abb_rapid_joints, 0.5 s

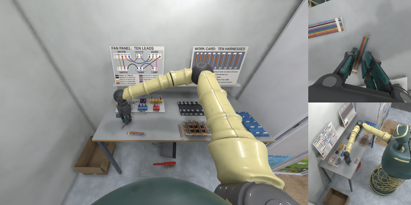R joints 101 27 69 106 -85 -72 -52, 685 11 28, 0 0 -100, 78 63 0, 24. Torso joints 582. Base. Head -18 40. Camera 131 -27 640, 73 -24 -64, -31 -95 0
MoveAbsJ [100.5,26.8,69.1,105.9,-84.9,-72.2,-52.2], vmax, fine, tool0;
g_MoveTo 23.6;
Set_torso [582.1];
Set_base [0.0,0.0,0.0];
Set_head [-18.1,40.0];

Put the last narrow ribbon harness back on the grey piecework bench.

MoveAbsJ [104.6,30.3,69.5,109.9,-82.3,-73.6,-41.7], vmax, fine, tool0;
Set_torso [581.0];
Set_base [0.0,0.1,0.0];
